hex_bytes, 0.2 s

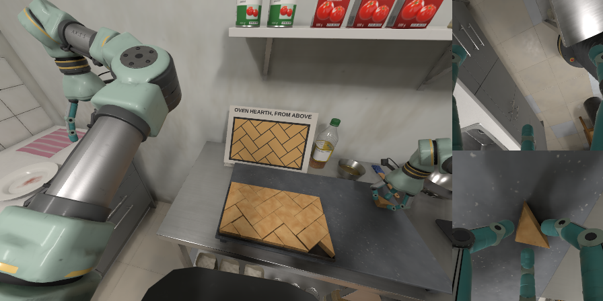R 606 537 363, 0 100 0, 89 0 -47, 37, tips 0 -27 146, 23 13 146, -23 13 146. L -365 247 430, 0 100 0, 99 0 -14, 142, tips 0 82 147, 71 -41 147, -71 -41 147. Base. Camera 627, 0 63 78, 100 0 0

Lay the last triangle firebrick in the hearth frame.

7FC801828800800800BCE800800800800800800800800800800800800800800800000800800800800800800800800800800800800
